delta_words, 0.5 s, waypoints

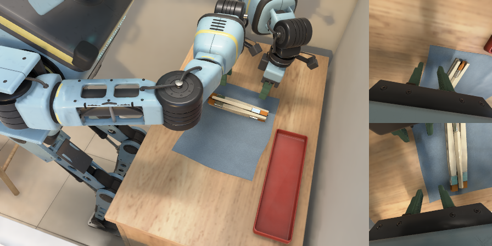R 117 731 736, 3 100 -5, -39 -3 -92, 40. L 229 739 686, -14 99 2, -38 -4 -92, 36. Base. Camera 771, -1 79 61, 100 1 0

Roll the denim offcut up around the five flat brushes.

R right 3 down 12 away 3 tipaway 0 close 4 L right 2 down 7 away 2 close 1 B500500500
